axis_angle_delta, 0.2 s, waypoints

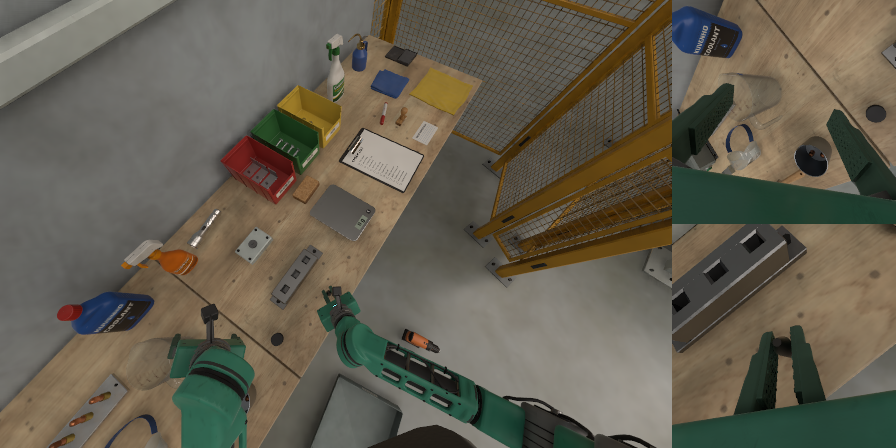R 326 -7 949, 66 15 -73, 22 -98 0, 15. L 280 283 1157, 30 47 -83, -29 -79 -55, 104. Base. Camera 254 -16 1728, 35 -11 -93, -29 -96 0

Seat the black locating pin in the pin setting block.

right position: 0.0 0.0 0.9; gripper: 0.1
